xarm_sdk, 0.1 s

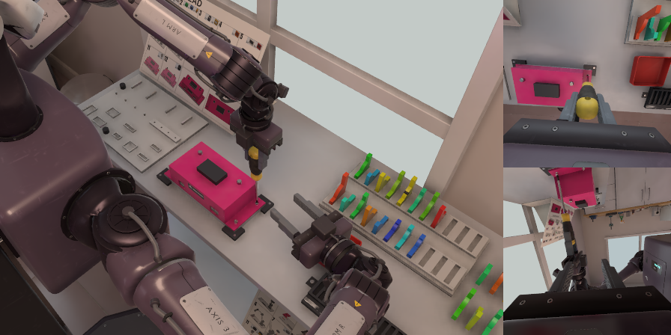R 374 -269 237, 14 99 -6, -99 14 4, 50. L 451 -112 191, 0 0 -100, 0 -100 0, 31. Base. Camera -76 -599 1038, 46 44 -77, 69 -73 0
right.set_servo_cartesian([373.9, -269.2, 236.6, 141.7, 85.9, -136.2])
right.set_gripper_position(388)
left.set_servo_cartesian([451.0, -111.7, 190.8, 179.9, -0.2, -0.2])
left.set_gripper_position(239)
base.move(0.0, 0.0, 0.0)

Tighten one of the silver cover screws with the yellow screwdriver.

right.set_servo_cartesian([373.8, -269.1, 236.8, 141.8, 85.9, -136.2])
left.set_servo_cartesian([452.1, -111.9, 189.0, 179.9, -0.1, -28.7])
left.set_gripper_position(1)
